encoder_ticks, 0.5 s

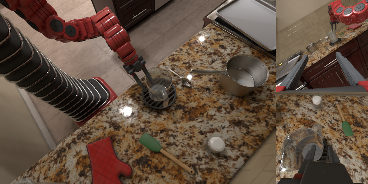R joints 69 11 -29 31 -69 -33 -12, 292 -671 1072, 5 -59 -80, -100 2 -7, 34. L joints 39 18 -21 8 -118 35 -115, 590 -87 1125, -20 -98 -7, -89 21 -41, 80. Torso joints 783. Camera 101 -927 1680, 20 39 -90, 76 -65 -11
2837,2169,1718,2403,1261,1670,1916,34,2487,2248,1804,2134,703,2442,744,80,783

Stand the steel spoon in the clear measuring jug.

2621,2189,1712,2419,1068,1668,1965,34,2489,2248,1803,2133,702,2442,743,80,783
